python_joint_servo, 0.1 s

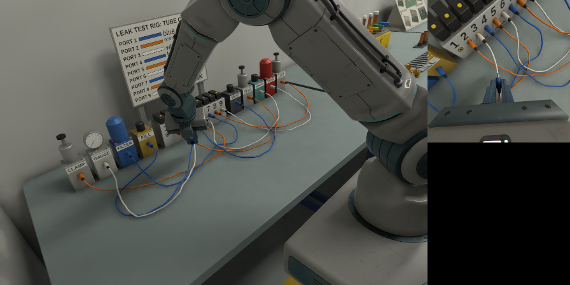R joints -53 37 -41 108 2 29 59, 583 119 926, 33 -28 -90, -65 -76 1, 12. Torso joints 509. Base. Camera -41 506 1353, 68 -51 -52, -65 -75 -12
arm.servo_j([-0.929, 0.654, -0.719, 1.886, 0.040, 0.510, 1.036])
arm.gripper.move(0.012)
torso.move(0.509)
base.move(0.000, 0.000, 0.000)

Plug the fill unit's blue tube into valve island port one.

arm.servo_j([-0.794, 0.632, -0.585, 1.854, 0.014, 0.428, 0.827])
arm.gripper.move(0.000)
